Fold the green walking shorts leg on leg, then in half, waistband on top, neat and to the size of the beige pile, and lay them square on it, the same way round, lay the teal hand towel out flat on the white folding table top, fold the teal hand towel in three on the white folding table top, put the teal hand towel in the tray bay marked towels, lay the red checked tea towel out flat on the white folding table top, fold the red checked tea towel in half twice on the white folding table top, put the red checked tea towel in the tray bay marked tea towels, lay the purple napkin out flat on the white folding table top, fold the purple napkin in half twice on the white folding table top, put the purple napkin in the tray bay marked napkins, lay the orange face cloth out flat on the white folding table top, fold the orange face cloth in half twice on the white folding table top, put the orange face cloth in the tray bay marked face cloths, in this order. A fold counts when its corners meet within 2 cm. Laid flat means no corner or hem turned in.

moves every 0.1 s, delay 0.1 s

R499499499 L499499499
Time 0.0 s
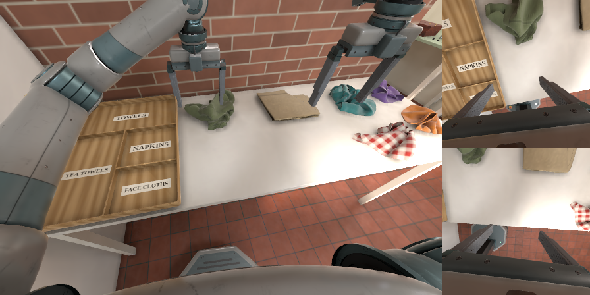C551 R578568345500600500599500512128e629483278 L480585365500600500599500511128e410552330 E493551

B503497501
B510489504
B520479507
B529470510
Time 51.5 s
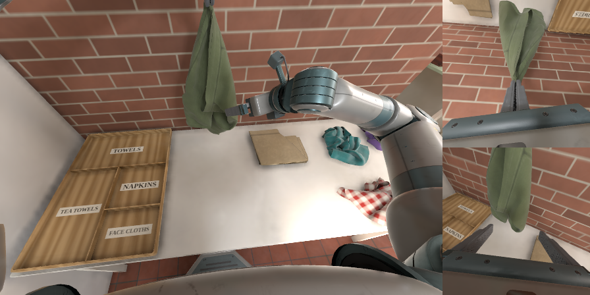C551 R518587364466564569590500544128e618575325 L488524402492571570405515474003e420498317 E493551

L498498497
hold
hold
hold
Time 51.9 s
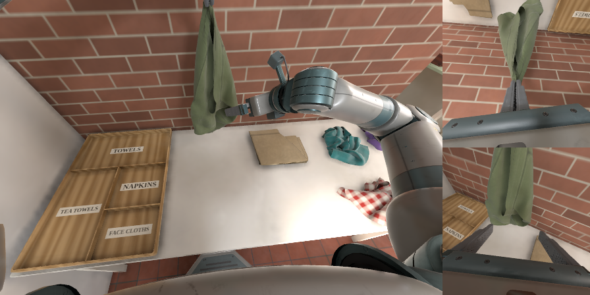C551 R518587364466564569590500544128e618575325 L488524402492571570405515474003e420498317 E493551

hold
hold
hold
hold
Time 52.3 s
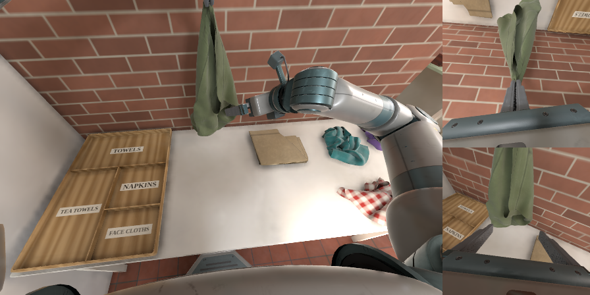C551 R518587364466564569590500544128e618575325 L488524402492571570405515474003e420498317 E493551

hold
hold
hold
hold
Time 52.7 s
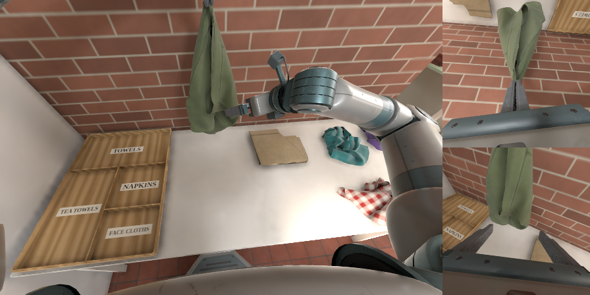C551 R518587364466564569590500544128e618575325 L488524402492571570405515474003e420498317 E493551

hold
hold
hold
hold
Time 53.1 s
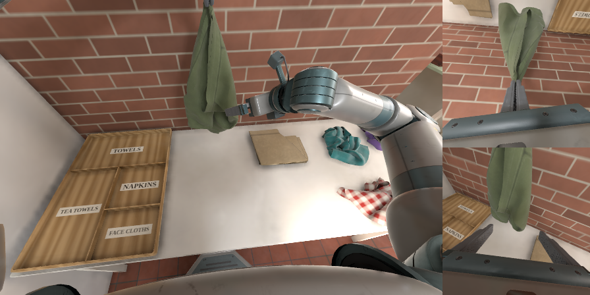C551 R518587364466564569590500544128e618575325 L488524402492571570405515474003e420498317 E493551

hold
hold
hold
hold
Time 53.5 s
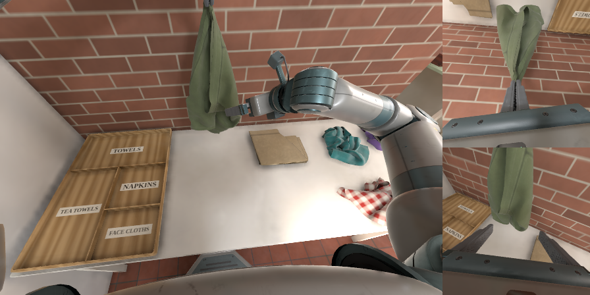C551 R518587364466564569590500544128e618575325 L488524402492571570405515474003e420498317 E493551

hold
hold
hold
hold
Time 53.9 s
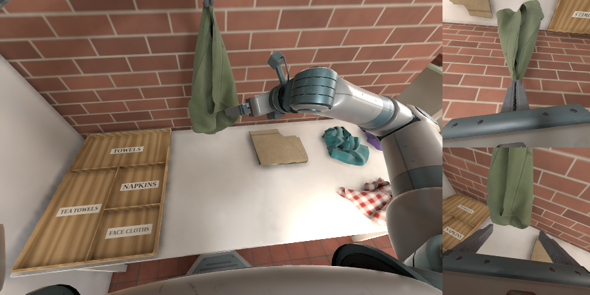C551 R518587364466564569590500544128e618575325 L488524402492571570405515474003e420498317 E493551

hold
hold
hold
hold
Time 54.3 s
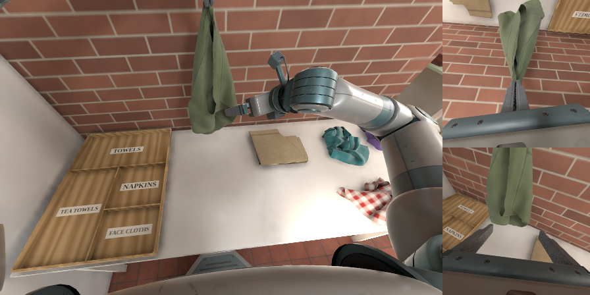C551 R518587364466564569590500544128e618575325 L488524402492571570405515474003e420498317 E493551

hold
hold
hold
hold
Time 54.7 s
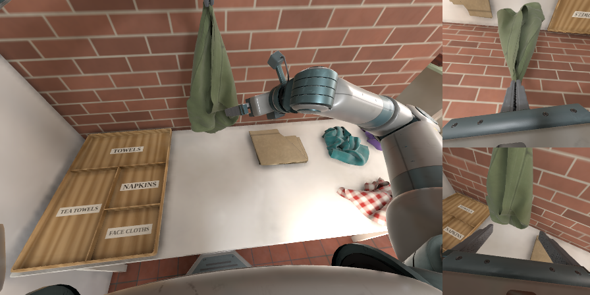C551 R518587364466564569590500544128e618575325 L488524402492571570405515474003e420498317 E493551

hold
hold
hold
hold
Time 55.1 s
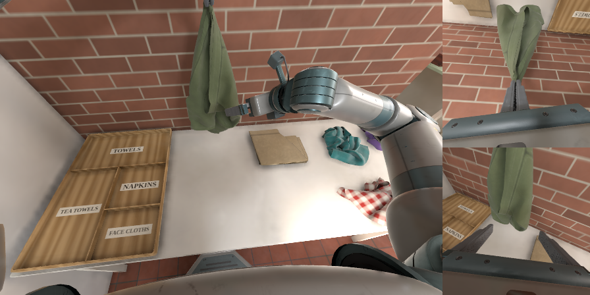C551 R518587364466564569590500544128e618575325 L488524402492571570405515474003e420498317 E493551

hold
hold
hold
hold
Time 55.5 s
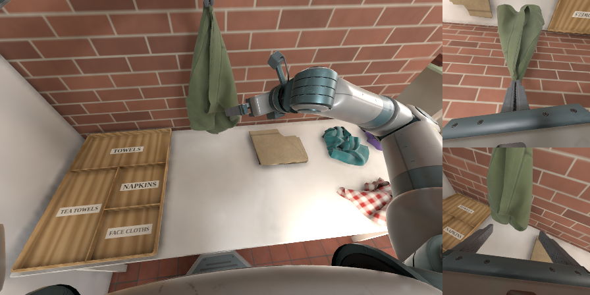C551 R518587364466564569590500544128e618575325 L488524402492571570405515474003e420498317 E493551

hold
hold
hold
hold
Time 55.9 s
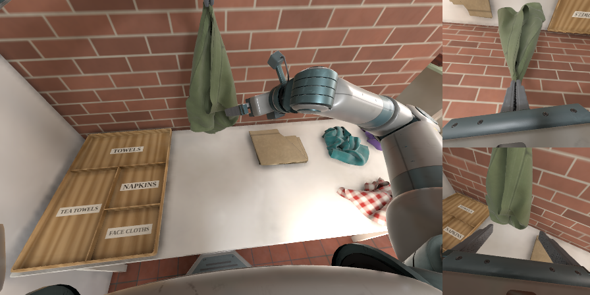C551 R518587364466564569590500544128e618575325 L488524402492571570405515474003e420498317 E493551

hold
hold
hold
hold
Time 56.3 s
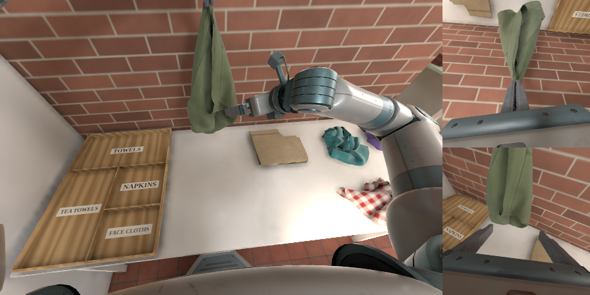C551 R518587364466564569590500544128e618575325 L488524402492571570405515474003e420498317 E493551

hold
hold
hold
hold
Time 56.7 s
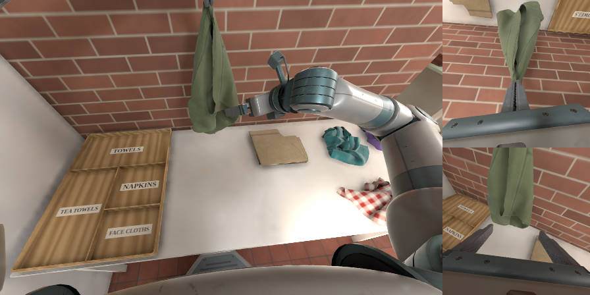C551 R518587364466564569590500544128e618575325 L488524402492571570405515474003e420498317 E493551

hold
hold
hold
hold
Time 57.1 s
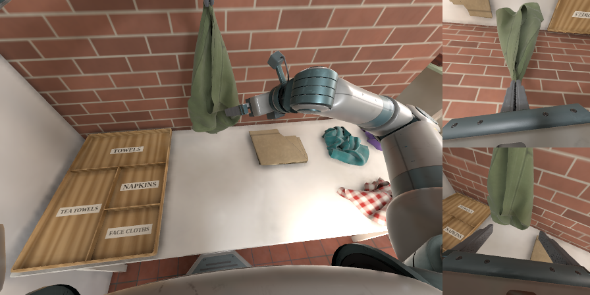C551 R518587364466564569590500544128e618575325 L488524402492571570405515474003e420498317 E493551

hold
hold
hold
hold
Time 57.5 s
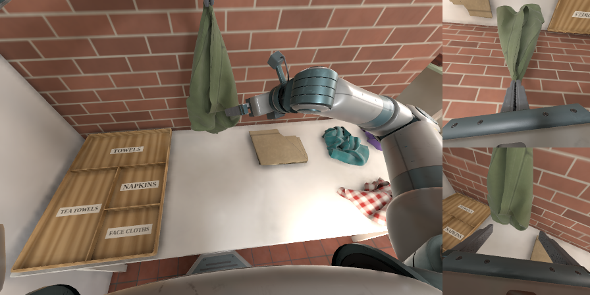C551 R518587364466564569590500544128e618575325 L488524402492571570405515474003e420498317 E493551

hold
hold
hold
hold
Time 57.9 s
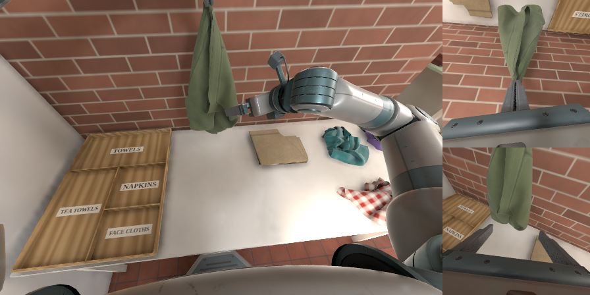C551 R518587364466564569590500544128e618575325 L488524402492571570405515474003e420498317 E493551

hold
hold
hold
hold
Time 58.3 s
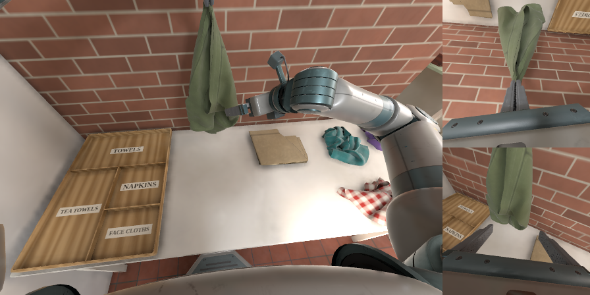C551 R518587364466564569590500544128e618575325 L488524402492571570405515474003e420498317 E493551

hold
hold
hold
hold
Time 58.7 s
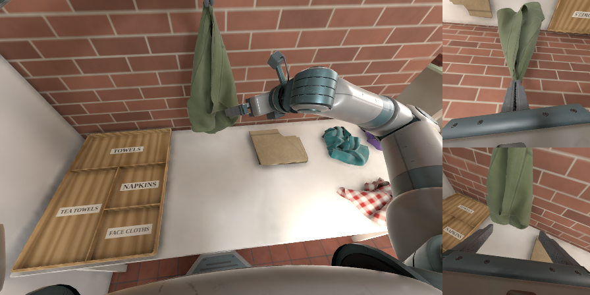C551 R518587364466564569590500544128e618575325 L488524402492571570405515474003e420498317 E493551

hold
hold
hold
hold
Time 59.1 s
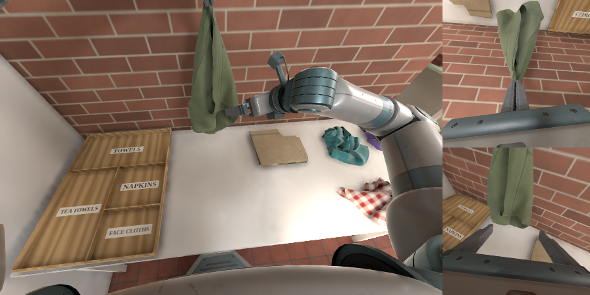C551 R518587364466564569590500544128e618575325 L488524402492571570405515474003e420498317 E493551

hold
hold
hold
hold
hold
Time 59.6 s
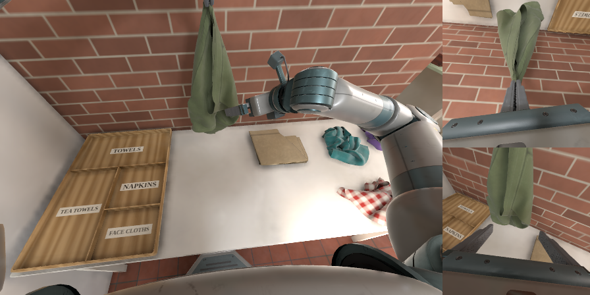C551 R518587364466564569590500544128e618575325 L488524402492571570405515474003e420498317 E493551

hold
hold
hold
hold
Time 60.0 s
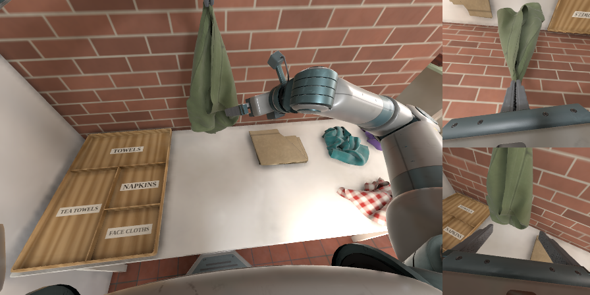C551 R518587364466564569590500544128e618575325 L488524402492571570405515474003e420498317 E493551

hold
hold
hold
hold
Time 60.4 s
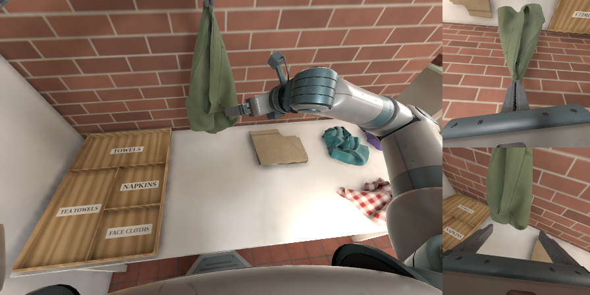C551 R518587364466564569590500544128e618575325 L488524402492571570405515474003e420498317 E493551

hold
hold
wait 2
R494502500501502500495 L499498498501499499500
R489505502501505500488 L499498498501498498500
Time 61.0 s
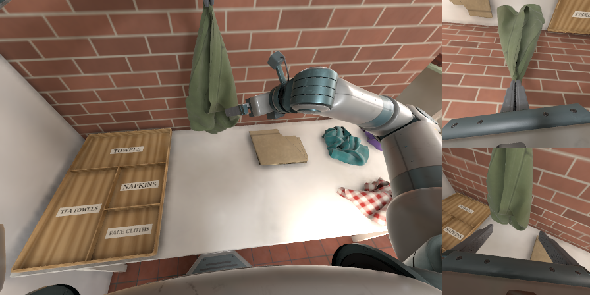C551 R518587364466564569590500544128e618575325 L488524402492571570405515474003e420498317 E493551

R482507504502509500500 L499499498501496496500
R477508506502511500492 L498499498501495495500
R474509506503513500500 L497499498501494494500
R473509505503513500492e450504524 L498498498501494494500
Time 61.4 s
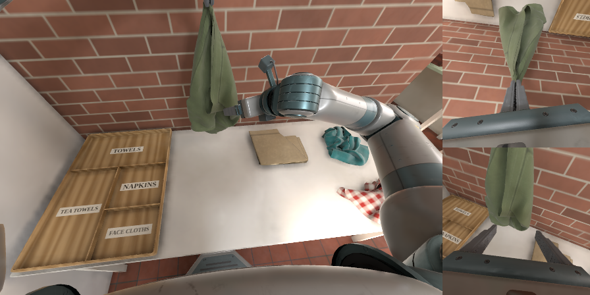C551 R514589365471563572593500537108e609578330 L488524402492571570406518471003e420498317 E493551

R473509504504514500500e451496524 L499498497501494494500
R472509503504514500493e452488523 L499498497501494494500
R473509503504514500500e452485521 L499498497501494493500
R473508503504514500492e453483520 L499498498501494493500
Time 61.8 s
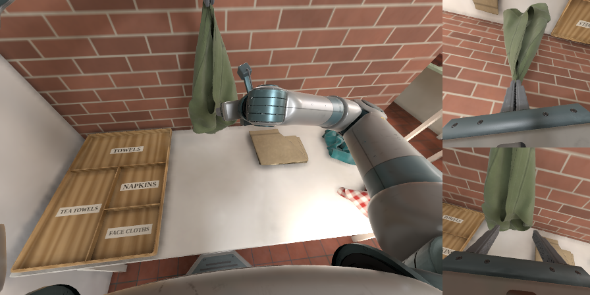C551 R505593367484560578598499521093e590577339 L488524402492571570410525465003e420499318 E493551

R474508504503514500500e453478518 L499498498501494493500
R474507504503513501492e454466516 L500498498501493494500
R474508505503513501500e455457515 L500498498501493494500
R475509505503513501493e454453513 L500498498501493494500
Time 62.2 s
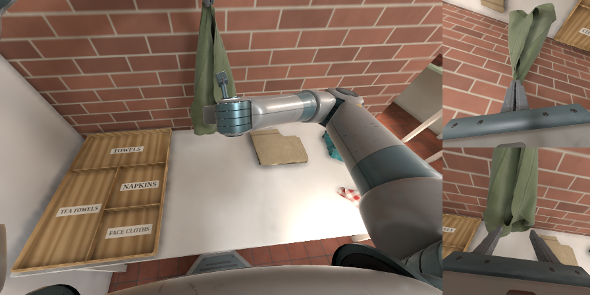C551 R498595369494558581600499508077e579571343 L488524402493571570414531459003e420499318 E493551

R476509505503514500500e450454510 L500498498501494493500
R477509505503513500496e450458507 L500498499501494493500e502506503
R479507504503512500500e456466504 L500498499501495494500
R483506502502509500500e464476501 L500499498501495496500
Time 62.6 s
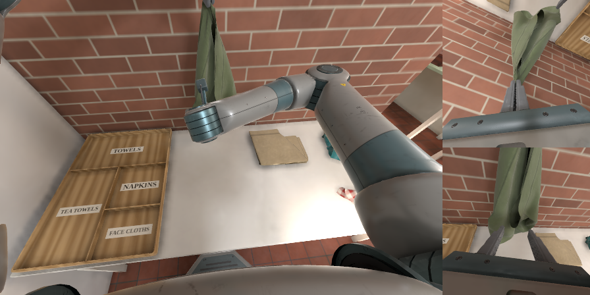C551 R489599371507554584600499492066e559555347 L488525402493571570420538453003e420500318 E493551

R490502501501506500500e478487500
Re490492500
R499499499
hold
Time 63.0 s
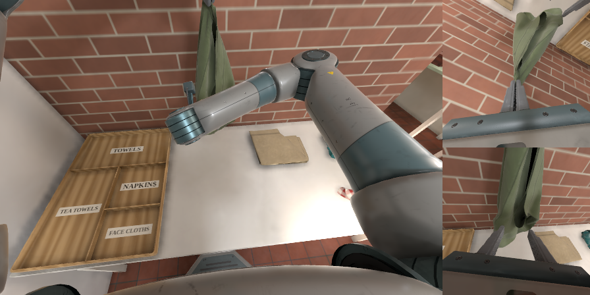C551 R486600372513553584599499485066e554550347 L489524402492571570423540451003e421500318 E493551

hold
hold
hold
hold
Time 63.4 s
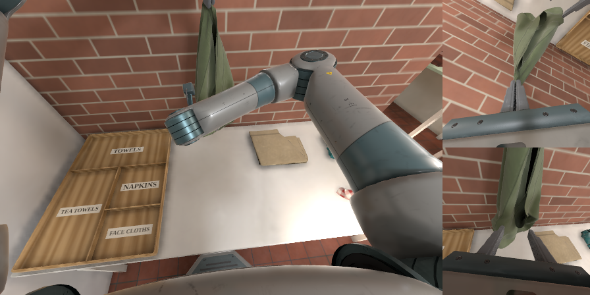C551 R486601372513553584599499485066e553551347 L489525402492571570423540451003e421500318 E493551

R501499498 L501498498
R502499498
hold
hold
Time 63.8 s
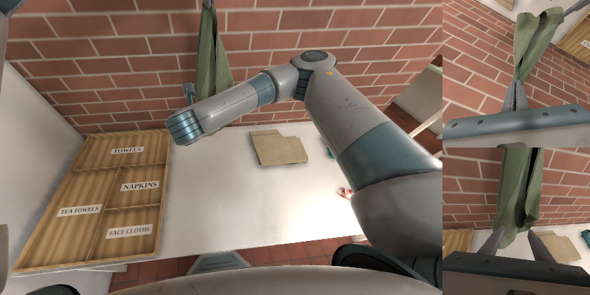C551 R486601372513553584599499485066e554551347 L489525402492571570423540451003e421500318 E493551

hold
hold
hold
hold
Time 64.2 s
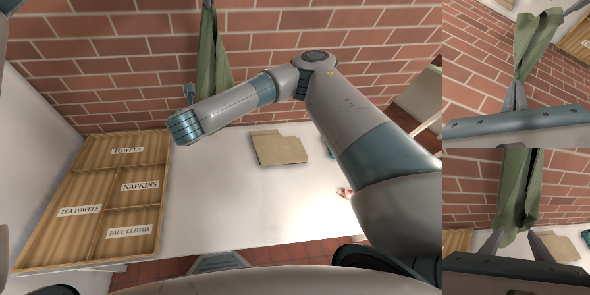C551 R486601372513553584599499485066e554551347 L489525402492571570423540451003e421500318 E493551

hold
hold
hold
hold
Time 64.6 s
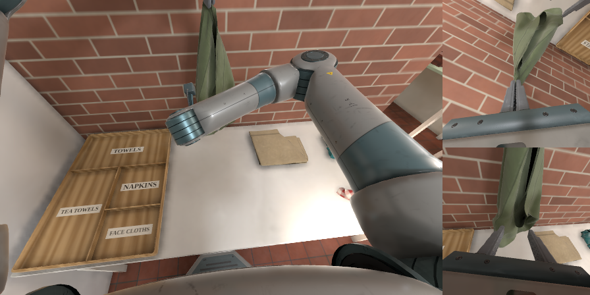C551 R486601372513553584599499485066e554551347 L489525402492571570423540451003e421500318 E493551

hold
hold
hold
hold
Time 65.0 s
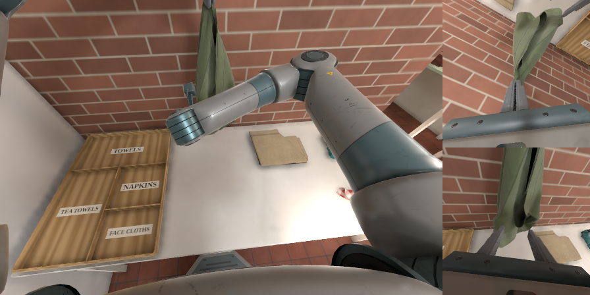C551 R486601372513553584599499485066e554551347 L489525402492571570423540451003e421500318 E493551

R502500506499501501503e506492500
R504501513498501501497e507482499
R507503521497502501500e511475499
R508503525496503501500e510474498
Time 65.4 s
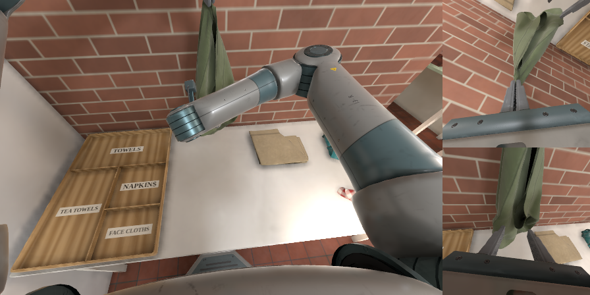C551 R487600375514554583599500484063e555546347 L489524402492571570423540451003e421500318 E493551

R509506527495503501500e514482499
R509507526495503501496e513492499
R509507525496503501500e514499500
R509508523497502501500
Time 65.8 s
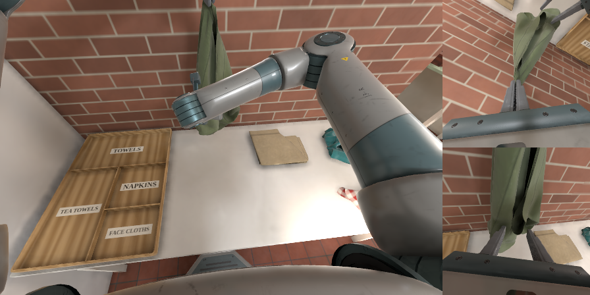C551 R489603383516558580598500481059e558542347 L489524402492571570423540451003e421500318 E493551

R508509522
R507510520
R506511519
R505512517500500500497
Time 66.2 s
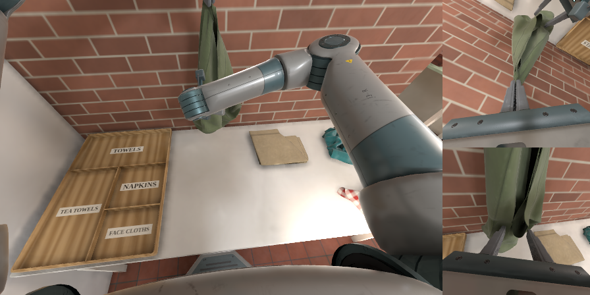C551 R492606391516560578598500479059e562544347 L489524402492571570423540451003e421500318 E493551

R505510513500500500507
R503508509
R502504505
hold
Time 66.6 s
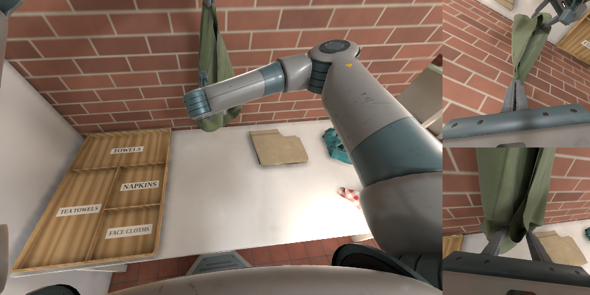C551 R493609395517560578598500479056e563546347 L489524402492571570423540451003e421500318 E493551

hold
R500499499
hold
hold
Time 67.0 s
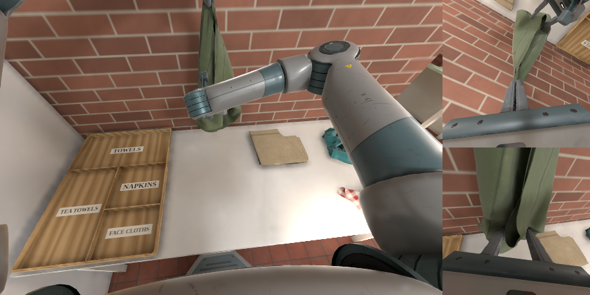C551 R493610395516560578598500479056e564546347 L489524402492571570423540451003e421500318 E493551

hold
hold
hold
hold
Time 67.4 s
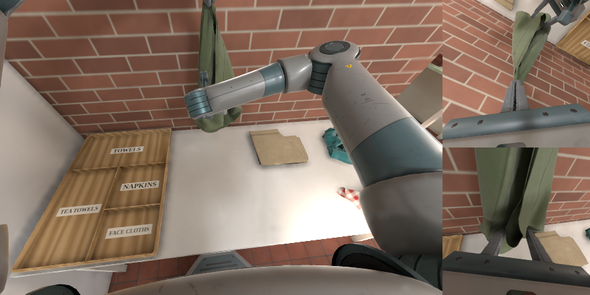C551 R493610395516560578598500479056e564546347 L489524402492571570423540451003e421500318 E493551

hold
hold
hold
hold
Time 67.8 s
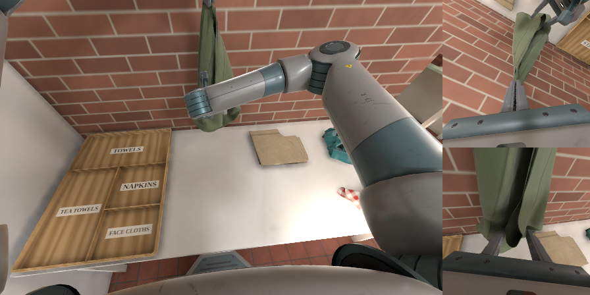C551 R493610395516560578598500479056e564546347 L489524402492571570423540451003e421500318 E493551

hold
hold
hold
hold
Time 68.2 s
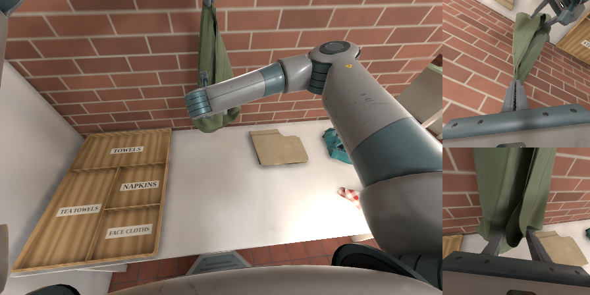C551 R493610395516560578598500479056e564546347 L489524402492571570423540451003e421500318 E493551

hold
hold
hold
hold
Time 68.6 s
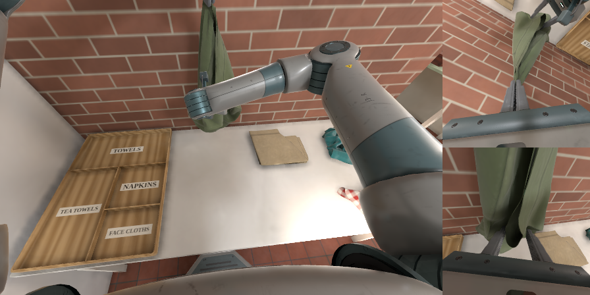C551 R493610395516560578598500479056e564546347 L489524402492571570423540451003e421500318 E493551

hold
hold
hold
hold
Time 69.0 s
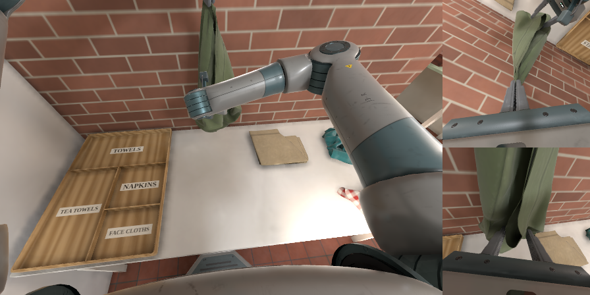C551 R493610395516560578598500479056e564546347 L489524402492571570423540451003e421500318 E493551

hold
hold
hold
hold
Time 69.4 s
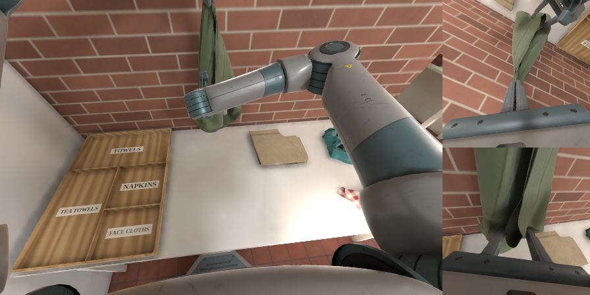C551 R493610395516560578598500479056e564546347 L489524402492571570423540451003e421500318 E493551

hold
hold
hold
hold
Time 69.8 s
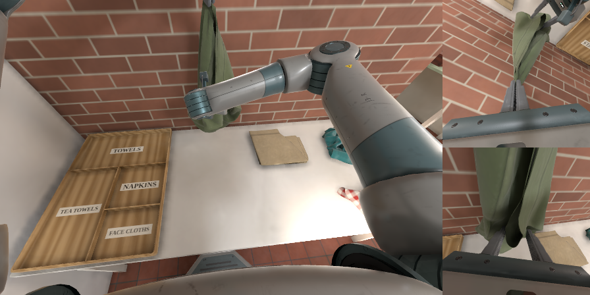C551 R493610395516560578598500479056e564546347 L489524402492571570423540451003e421500318 E493551

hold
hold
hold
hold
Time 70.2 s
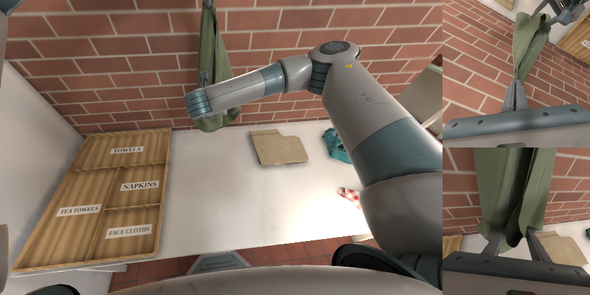C551 R493610395516560578598500479056e564546347 L489524402492571570423540451003e421500318 E493551

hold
R497501499
R494502499500500500503
R493504501e492503501
R495505502500500500493e494502500 Le501503502
R498506505
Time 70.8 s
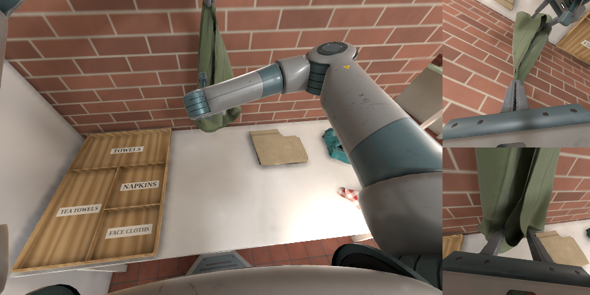C551 R492611396516560578598500480059e562547347 L489524402492571570423540451003e421500318 E493551

R499506505
R500503505
hold
hold
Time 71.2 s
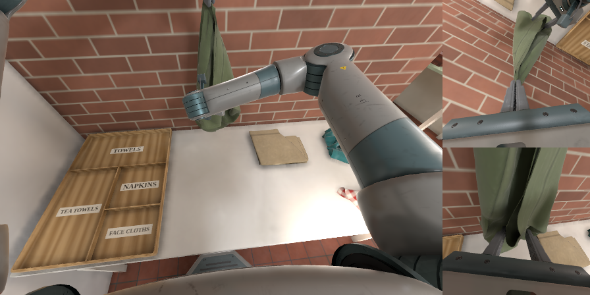C551 R491613398516560578598500479052e561548347 L489524402492571570423540451003e421500318 E493551

hold
hold
hold
hold
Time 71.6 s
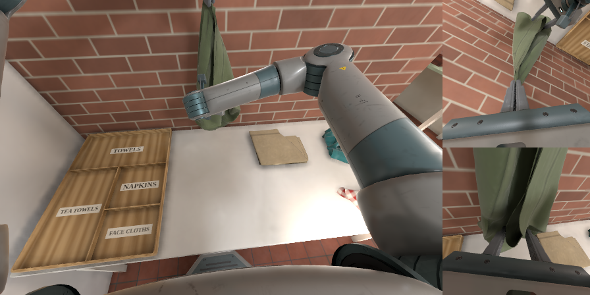C551 R491613398516560578598500480052e561548347 L489524402492571570423540451003e421500318 E493551

hold
hold
hold
hold
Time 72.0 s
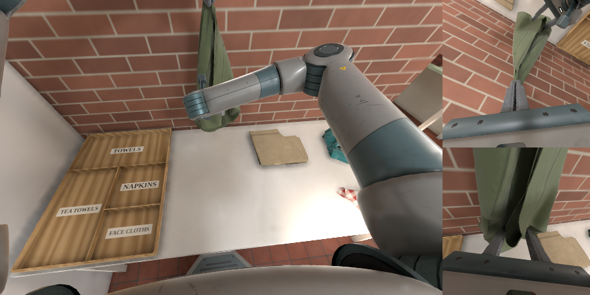C551 R491613398516560578598500479052e561548347 L489524402492571570423540451003e421500318 E493551

hold
hold
R500499498500500500490
R500499498500500500490
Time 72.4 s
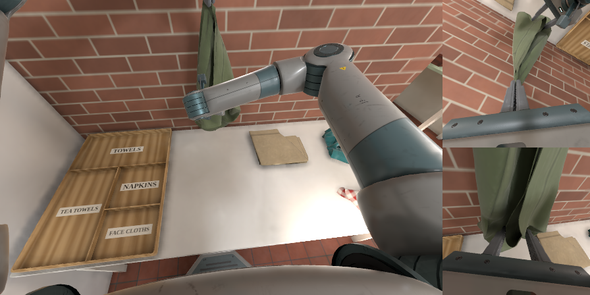C551 R491613398516560578598500479052e561548347 L489524402492571570423540451003e421500318 E493551

R500499498500500500497
hold
hold
R500499499
